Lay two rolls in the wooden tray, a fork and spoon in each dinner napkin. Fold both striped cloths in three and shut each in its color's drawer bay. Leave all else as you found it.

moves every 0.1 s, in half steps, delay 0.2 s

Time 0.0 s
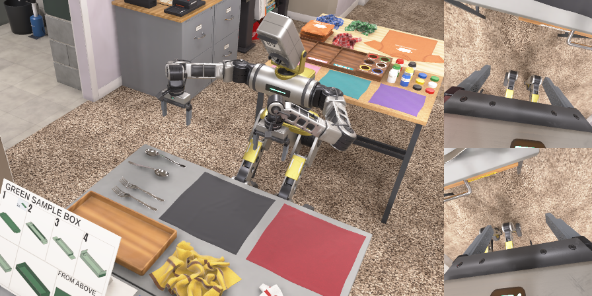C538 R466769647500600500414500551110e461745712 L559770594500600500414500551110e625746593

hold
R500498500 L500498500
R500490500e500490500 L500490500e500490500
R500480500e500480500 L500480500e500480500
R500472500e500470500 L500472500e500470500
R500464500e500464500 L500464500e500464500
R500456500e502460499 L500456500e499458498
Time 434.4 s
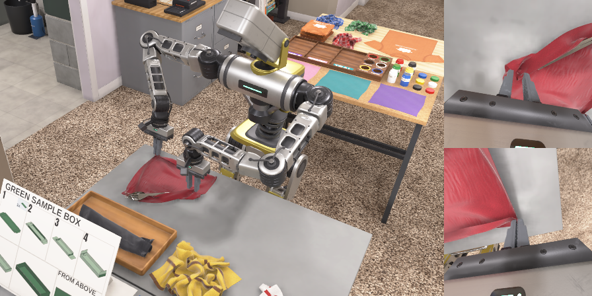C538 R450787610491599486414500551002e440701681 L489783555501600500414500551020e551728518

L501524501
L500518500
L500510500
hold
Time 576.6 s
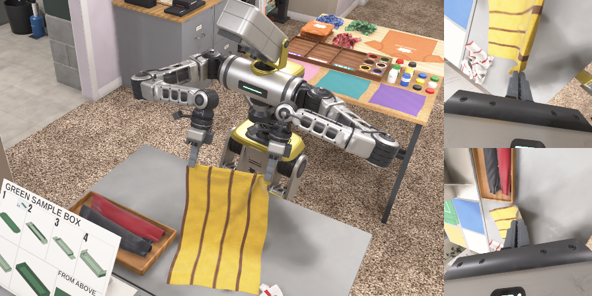C538 R489729526481592467522537590002e444693589 L547729511480592467521537590002e624693507

R494426500483510505500e504438513 L487426474483512502500
R496422498483510505500e505448511 L488424476483510502500
R494422497483510505500e507446513 L485426478482510504500
R493424496484508504500e508440520 L485426478482510504500
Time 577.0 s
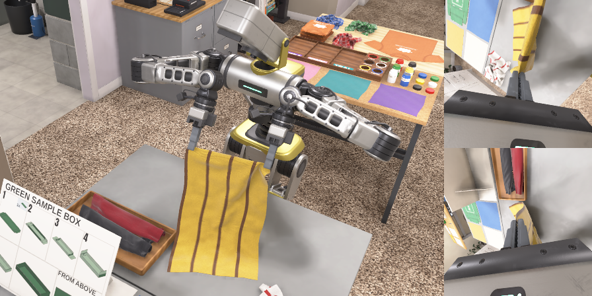C538 R488713526474586457528550582002e445680592 L544713505474587457528549582002e622688506

R492424497484508504500e508446520 L485424478482508504500
R489424497482508504500 L485426478482508504500
R489424497482508504500 L485426478482508504500
R487426495483506505500 L485426478483506502500e490462507
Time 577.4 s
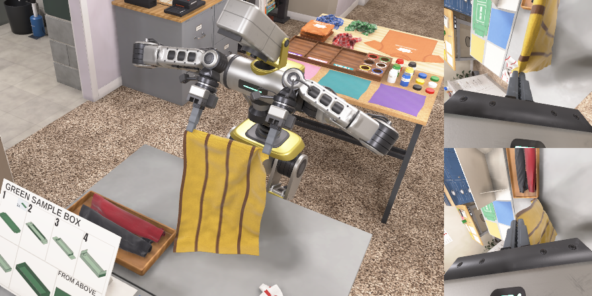C538 R486696526469579448531560573002e447669595 L541696501469579448532561573002e618683506

R487426495483506505500 L484424480483506502500e493456510
R487426495483506502500 L485424481482504504500
R486428494484506504500 L485428481483504505500
R487442495487504504500 L488440484487504504500
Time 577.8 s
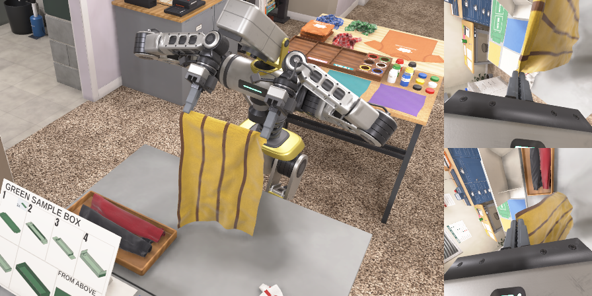C538 R484679525464571439533570563002e449663598 L537679496464571440534570562002e615674507

R490458498490504504500 L490458490491502503500
R494478500 L495478494494500503500
R497494500
R500500500500500500500
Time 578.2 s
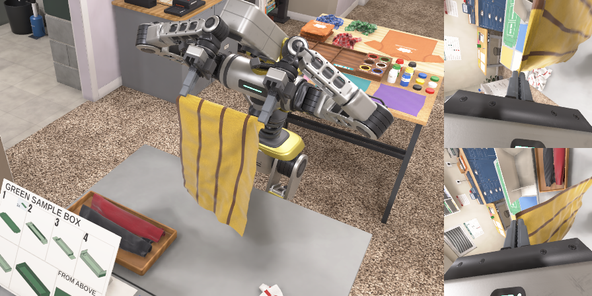C538 R482668524461565435533576556002e450659600 L535668494461565435534576555002e612671507

R499502501
hold
hold
hold
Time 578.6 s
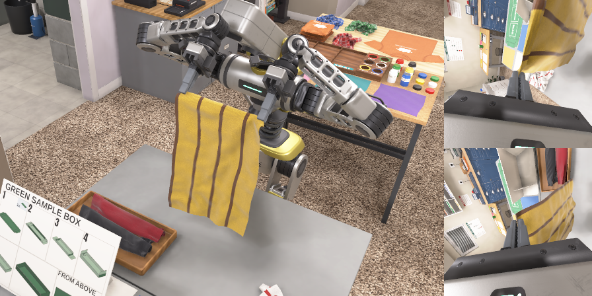C538 R482667524461564434533576555002e450659600 L535667494461564434533577555002e612671507

hold
hold
hold
hold
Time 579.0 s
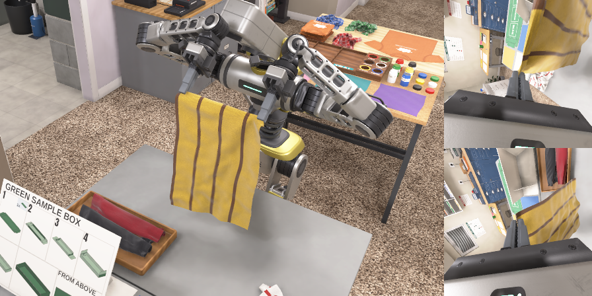C538 R482667524461564434533576555002e450659600 L535667494461564434533577555002e612671507

hold
hold
hold
hold
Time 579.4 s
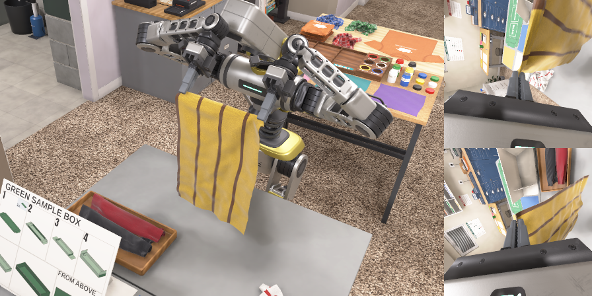C538 R482667524461564434533576555002e450659600 L535667494461564434533577555002e612671507

hold
hold
hold
hold
